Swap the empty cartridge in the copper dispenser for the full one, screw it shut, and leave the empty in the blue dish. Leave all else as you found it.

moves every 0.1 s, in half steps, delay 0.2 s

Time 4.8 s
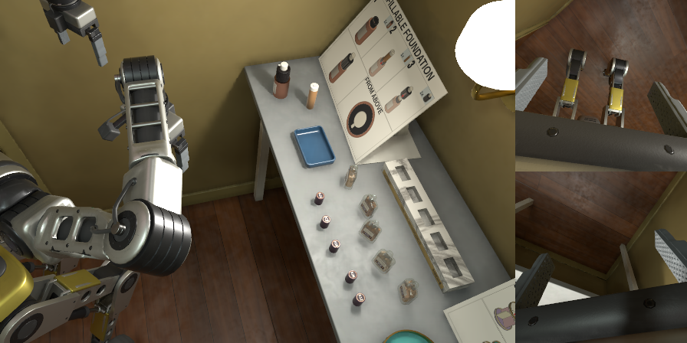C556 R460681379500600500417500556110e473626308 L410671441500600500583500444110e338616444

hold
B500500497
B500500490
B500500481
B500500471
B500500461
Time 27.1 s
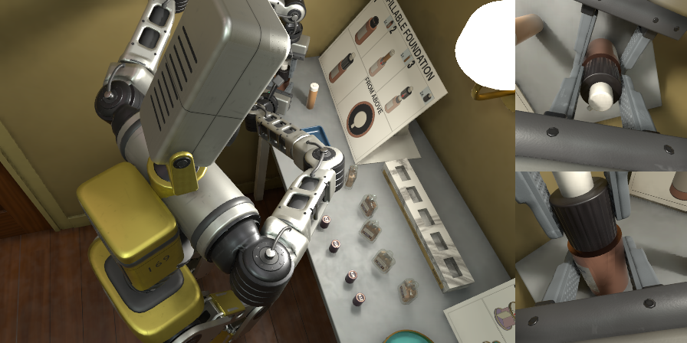C556 R531728483538526589592500461045e545686377 L529716479500600500400500509038e460645467

L500498500500390500500e501508504
L500498502500390500500
L500498500500390500500
L502498500500390500500
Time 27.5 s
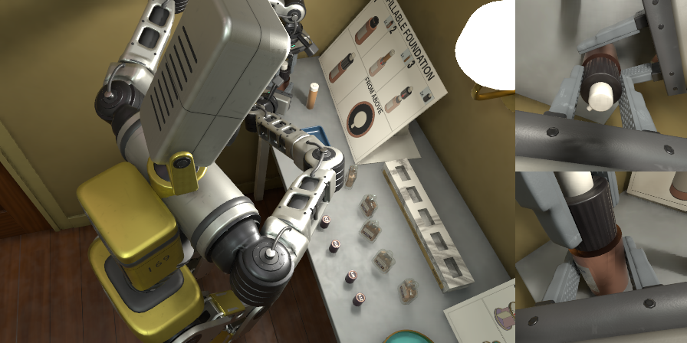C556 R531728483538526589592500461045e545686377 L529716479500600500424500435038e460645467

L502498500500414500500
L502498500500458500500
hold
hold
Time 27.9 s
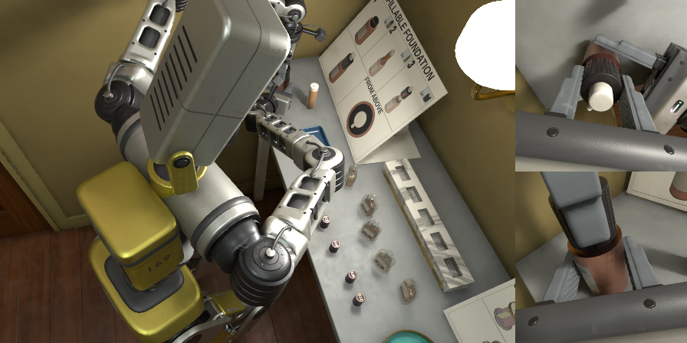C556 R531728483538526589592500461045e545687377 L530716479500600500482500402038e461643466

L500500500500500500514
L500500500500500500512
hold
hold
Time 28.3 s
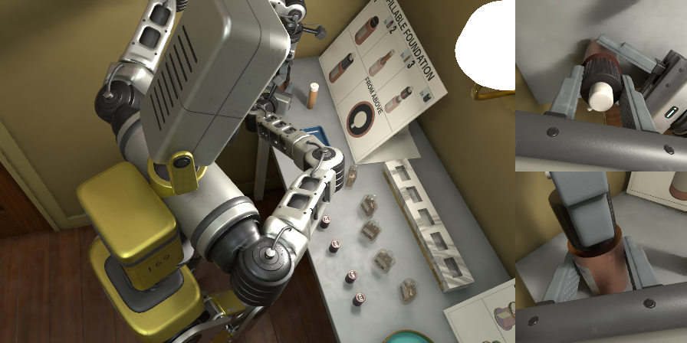C556 R531728483538526589592500461045e545687377 L530716479500600500483500401052e461643466

L498500500500506500500
L498500500500542500500
L500500500500582500500
L500502498500602500500
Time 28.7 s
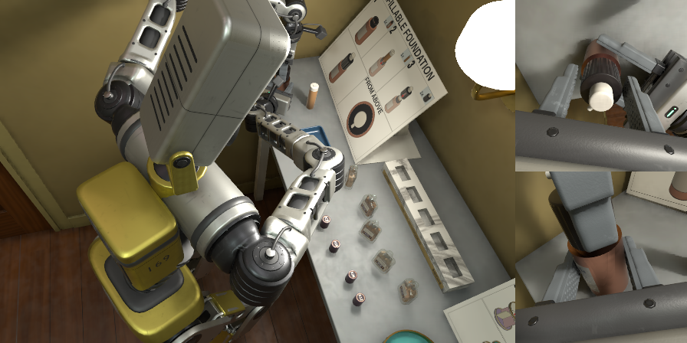C556 R531728483538526589592500461045e545687377 L530716479500600500478500402050e461644467

L500500500500604500500
L500500500500606500500
L500500500500606500500e498506502
L500500500500604500500
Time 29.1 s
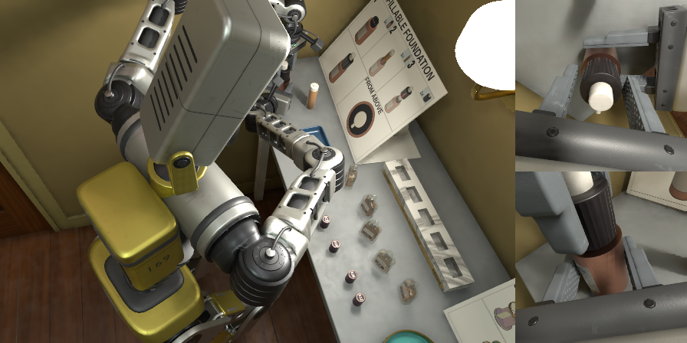C556 R531728483538526589592500461045e545687377 L530716479500600500418500442050e460647468

L500500500500604500500
L500502500500604500500
L500500500500606500500
L498500500500606500500
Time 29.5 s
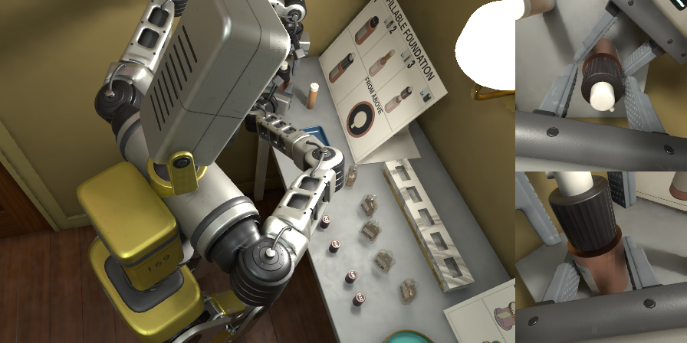C556 R531728483538526589592500461045e545687377 L530716479500600500401500516050e459649469

L498500500500604500500
L500498500500604500500e498502500
L500500500500606500500
L502500500500606500500
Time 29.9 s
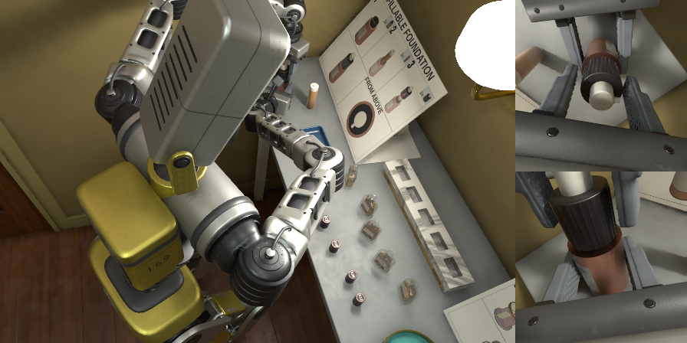C556 R531728483538526589592500461045e545687377 L529716479500600500441500580050e459651469

L500502500498604500500
L500500502498604500500
L500500502500604500500
L500500500500604498500e496500501
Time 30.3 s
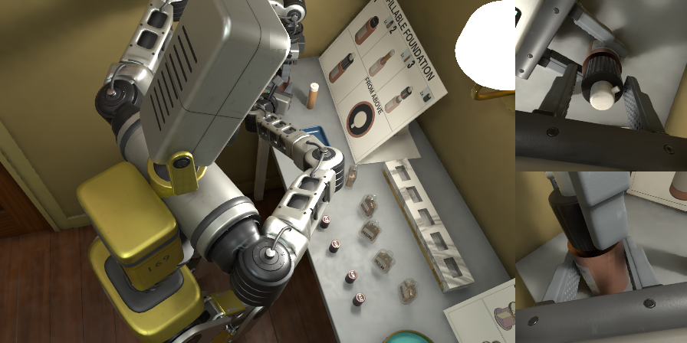C556 R531728483538526589592500461045e545687377 L530716479500600500514500599050e459653470

L500500500500606498500
L500498500500606500500
L500500498500606500500
L500500500500604500500
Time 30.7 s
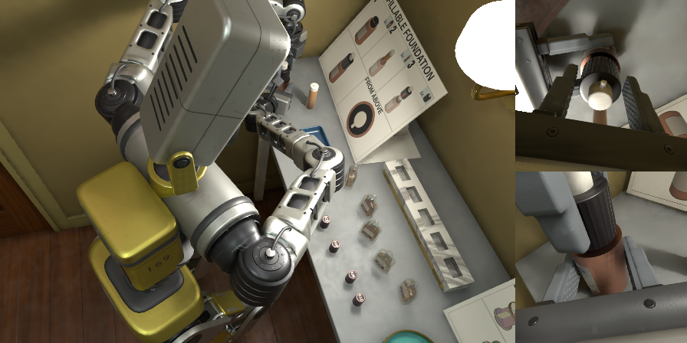C556 R531728483538526589592500461045e545687377 L529716479500600500580500561050e458654470

L498502500500604500500
L500500500500604500500
L500500500500606500500e500500500
L500500500500606500500
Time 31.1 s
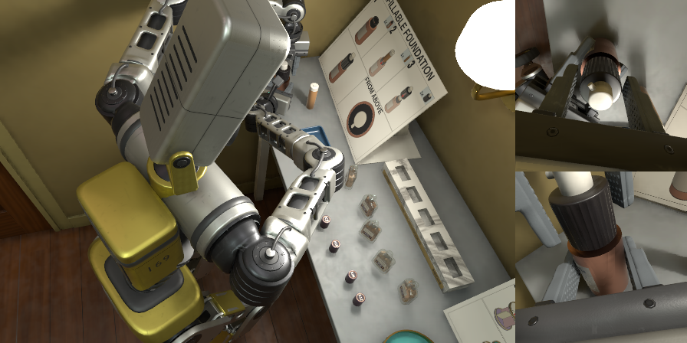C556 R531728483538526589592500461045e545687377 L529716479500600500599500488050e458656471

L500500500500598500500
L500502500500562500500
hold
hold
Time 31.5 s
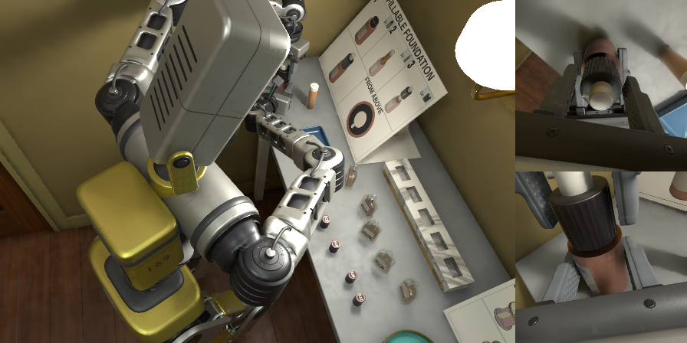C556 R531728483538526589592500461045e545687377 L529716479500600500566500425050e458656471

L500498500500500500460
L500498500500500500460
L500500500500500500460
L500500500500500500490
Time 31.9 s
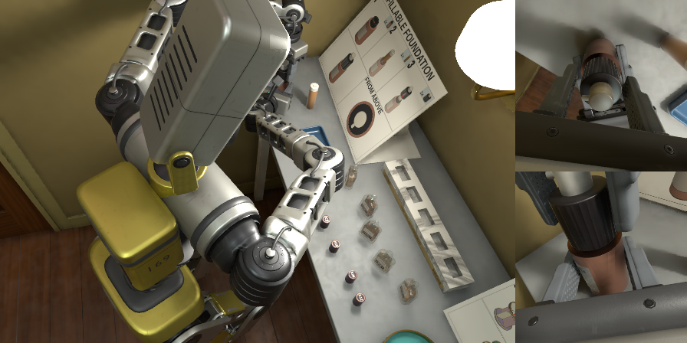C556 R531728483538526589592500461045e545687377 L529716479500600500563500423038e458656471

L500500500500492500490
L500500500500456500490
L500500500500418500500
L500500500500400500500
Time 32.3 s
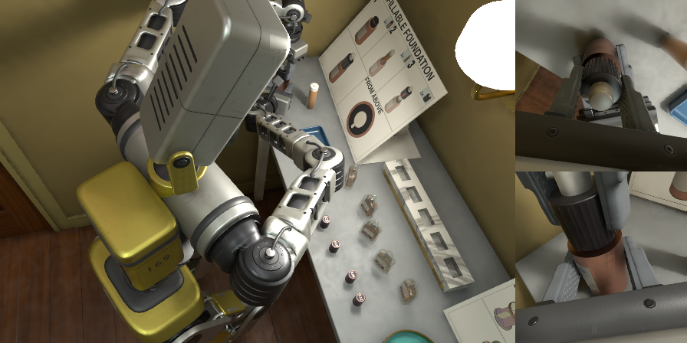C556 R531728483538526589592500461045e545687377 L529716479500600500568500426038e458656471

L502500500500396500500e504488497
L502500500500394500500
L502500500500394500500
L500500500500394500500
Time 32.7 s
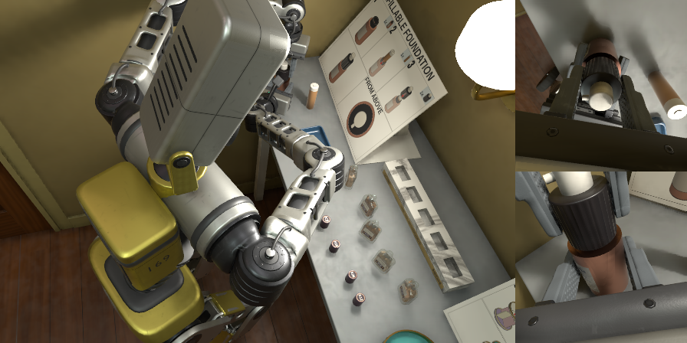C556 R531728483538526589592500461045e545687377 L529716479500600500600500490038e458655470

L500500500500394500500
L500500500500396500500
L502500500500396500500e504490497
L502500500500394500500
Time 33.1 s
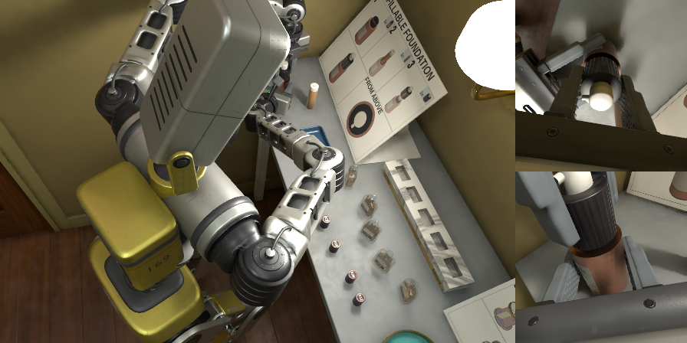C556 R531728483538526589592500461045e545687377 L529715479500600500577500563038e458654470

L502498500500394500500
L500498500500394500500
L500498500500396500500e502490498
L500498500500396500500
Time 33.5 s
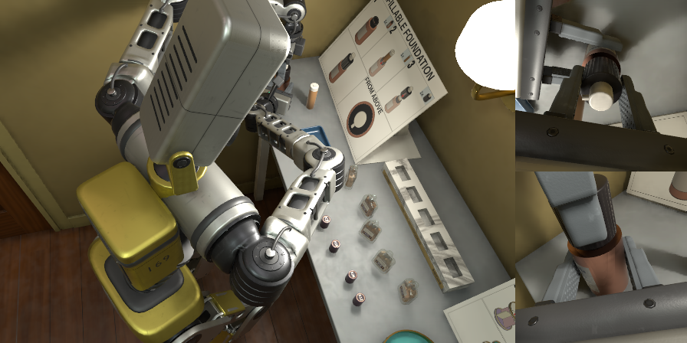C556 R531728483538526589592501461045e545687377 L529715479500600500511500599038e459652470

L500500500500394500500
L500500500500394500500e501486496
L502500500500394500500
L500500500500396500500
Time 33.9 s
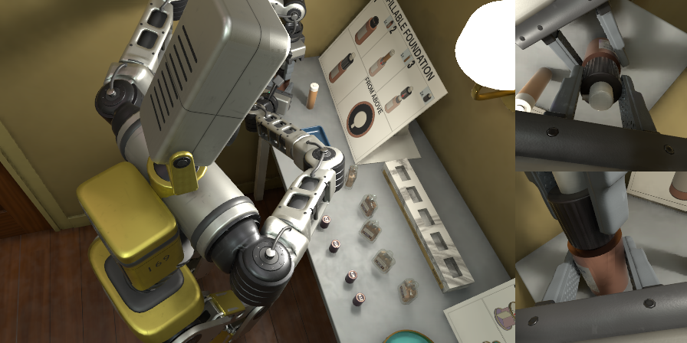C556 R531728483538526589592500461045e545687377 L529715479500600500438500579038e459650469

L500498500500396500500
L500498500500394500500
L500498500500394500500
L500498500500394500500
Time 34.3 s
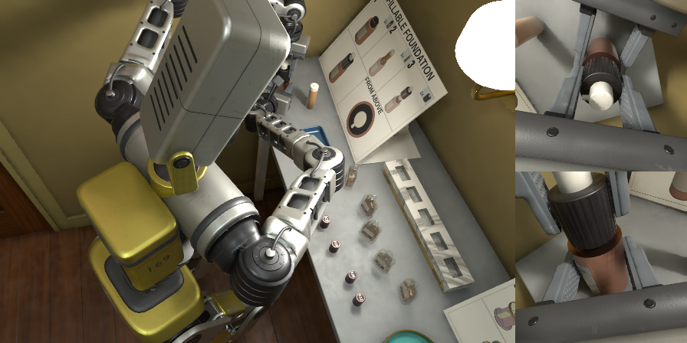C556 R531728483538526589592500461045e545687377 L529715479500600500401500513038e459648469

L500498500500394500500e505482493
L500498500500396500500
L500498500500396500500
L500498500500394500500
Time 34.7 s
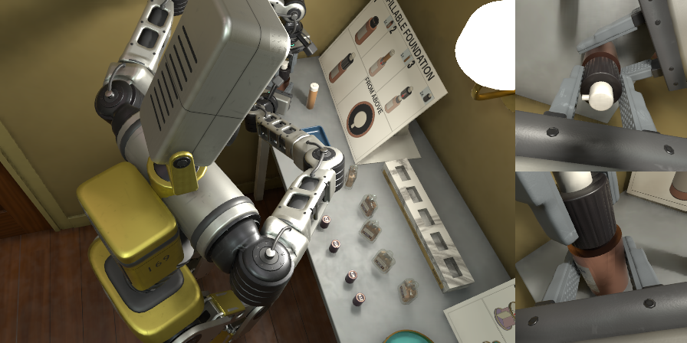C556 R531728483538526589592500461045e545687377 L529715479500600500420500439038e460645467

L502498500500402500500
L502498500500438500500
L500498500500476500500
hold
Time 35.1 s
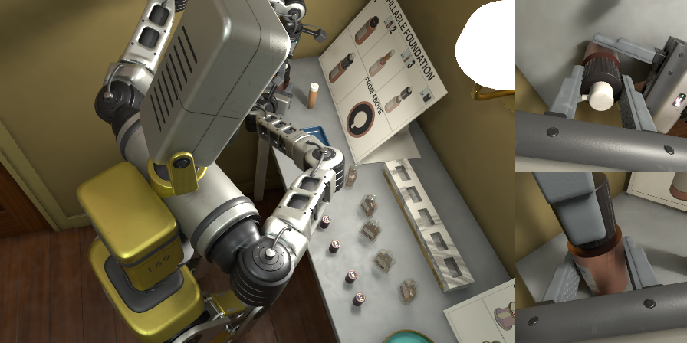C556 R531728483538526589592500461045e545687377 L529715479500600500480500402038e460643467

hold
L500498500500500500514
L500498500500500500512
L500500500500508500500
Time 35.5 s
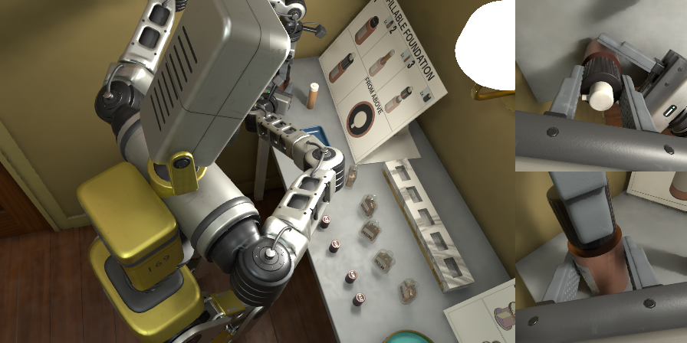C556 R531728483538526589592500461045e545687377 L529715479500600500484500401043e460643466

L500502500500544500500
L500502500500582500500
L500502500500602500500
L500500500500604500500
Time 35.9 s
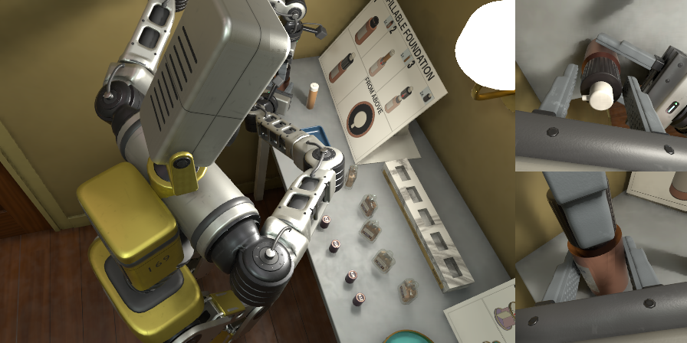C556 R531728483538526589592500461045e545687377 L530715479500600500464500407050e460644467

L500500500500604500500e498506502
L498500500500606500500
L500500500500606500500
L500502500500606500500
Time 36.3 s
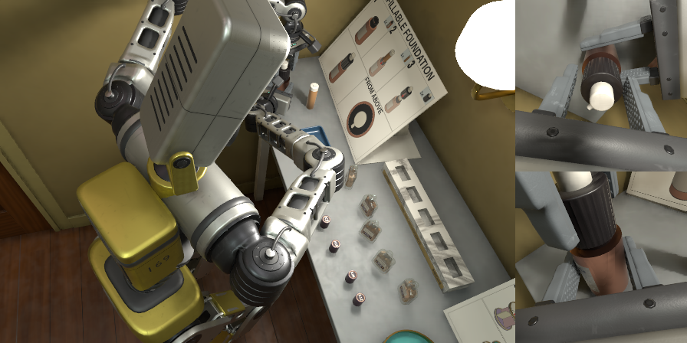C556 R531728483538526589592500461045e545687377 L530715479500600500409500458050e460647468

L500502500500604500500
L500500500500604500500
L502500500500606498500e498504502
L500500500500606500500
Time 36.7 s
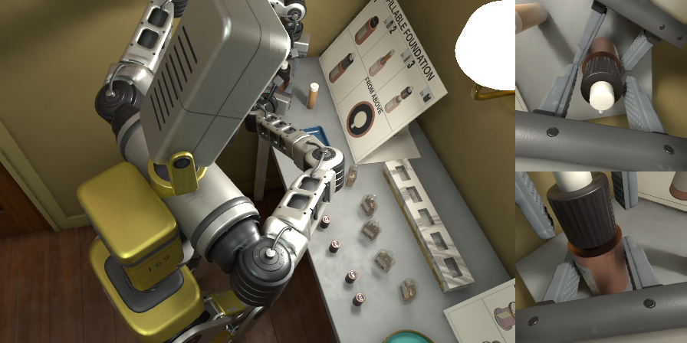C556 R531728483538526589592500461045e545687377 L530715479500600500406500534050e459649469

L500498498500606500500
L500500498500604500500
L500500500500604500500
L500500500500606500500
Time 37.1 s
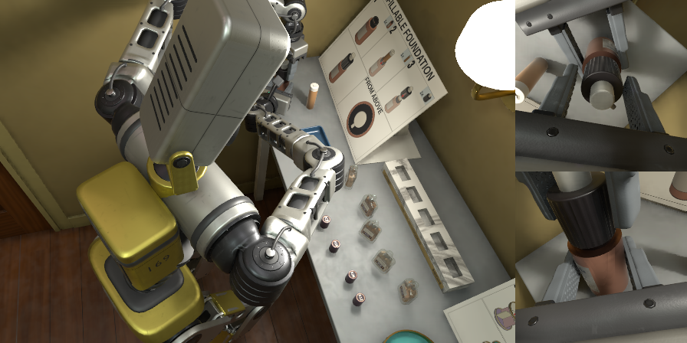C556 R531728483538526589592500461045e545687377 L530715479500600500457500591050e459651469

L500500502500606500500
L498500500500604500500e496502501
L500500500500604500500
L500500500500606500500
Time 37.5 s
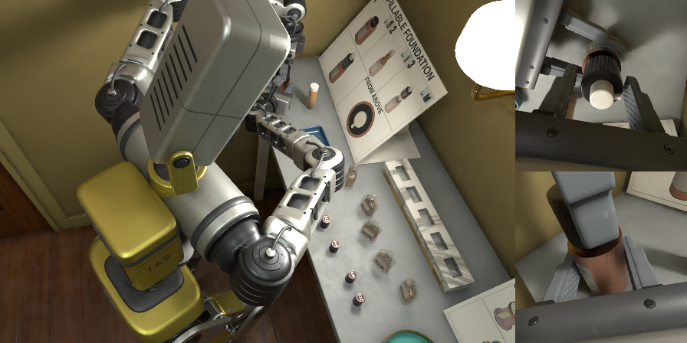C556 R531728483538526589592500461045e545687377 L529715479500600500533500594050e458653470

L500502502498606500500
L500500502498604500500
L500500500500604500500
L500500500500606500500e500500500
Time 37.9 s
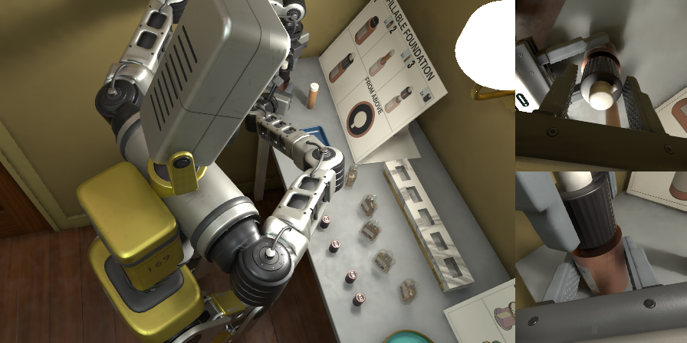C556 R531728483538526589592500461045e545687377 L529715479500600500590500544050e458655470

L500500500500606500500
L500498500500606500500
L500500500500606500500
L500500500500598500500
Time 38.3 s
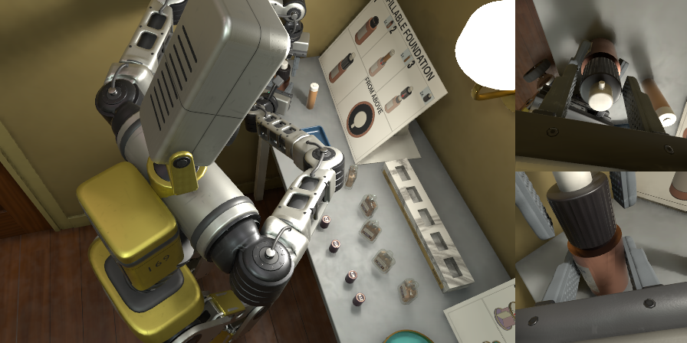C556 R531728483538526589592500461045e545687377 L529715479500600500595500469050e458655471

L500502500500562500500
L500500500
hold
L500500500500500500460
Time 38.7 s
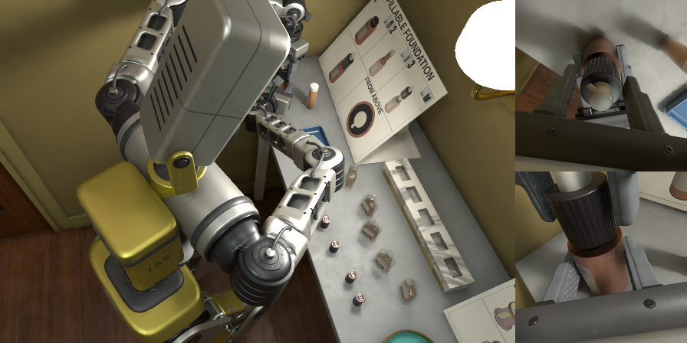C556 R531728483538526589592500461045e545687377 L529715479500600500563500422050e458657471

L500500500500500500460
L500500500500500500462
hold
L500500500500492500500
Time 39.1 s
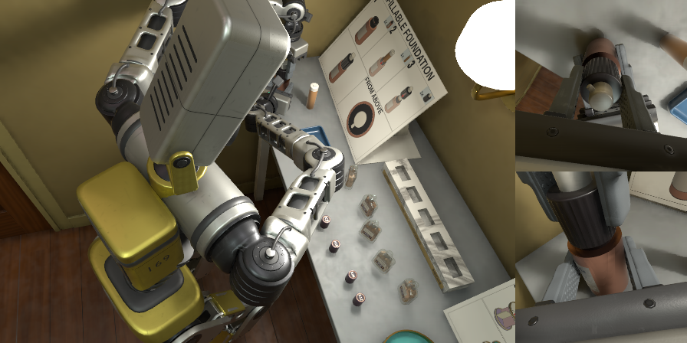C556 R531728483538526589592500461045e545687377 L529715479500600500563500422038e458657471

L500500500500456500500
L500500500500418500500e502488498
L500500500500398500500
L500500500500396500500
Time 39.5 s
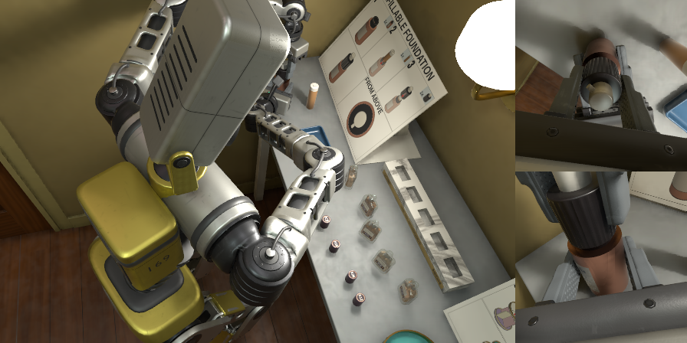C556 R531728483538526589592500461045e545687377 L529715479500600500578500438038e458656471

L500500500500396500500
L500500500500394500500
L500500500500394500500
L500500500500394500500e502490498
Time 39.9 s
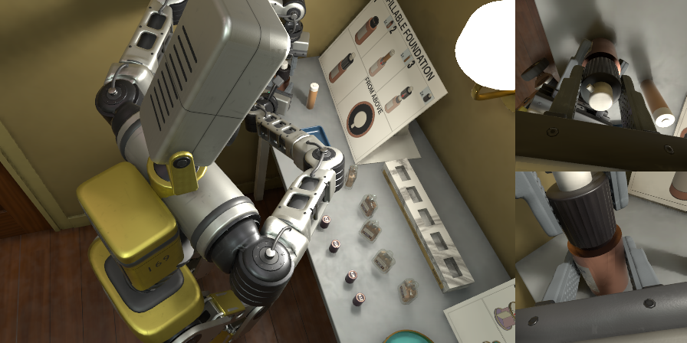C556 R531728483538526589592500461045e545687377 L529715479500600500600500509038e458655470

L502500500500396500500
L502500500500396500500
L502500500500394500500
L502500500500394500500
